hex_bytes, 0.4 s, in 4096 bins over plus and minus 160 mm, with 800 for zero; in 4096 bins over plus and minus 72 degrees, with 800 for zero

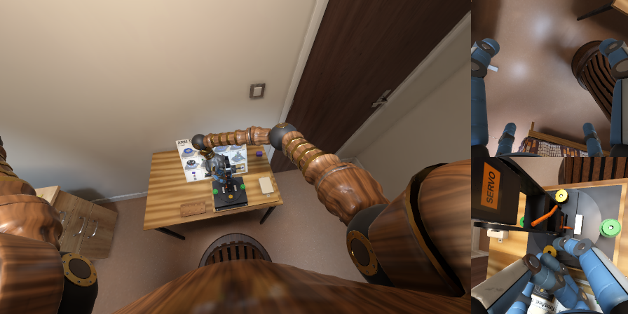R -46 861 413, 48 82 -32, -68 58 45, 0, tips 0 34 117, 20 1 183, 0 -6 151, -19 1 182. L -658 567 -195, 1 100 0, 19 -1 98, 195, tips 0 110 179, 110 0 179, 0 -110 179, -110 0 179. Base. Camera 988, 0 84 55, 100 0 0

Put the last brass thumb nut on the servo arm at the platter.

81180981F800800800FFF800800800800800800800800800800800800800800800800800800000800800800800800800800800800800800800800800800
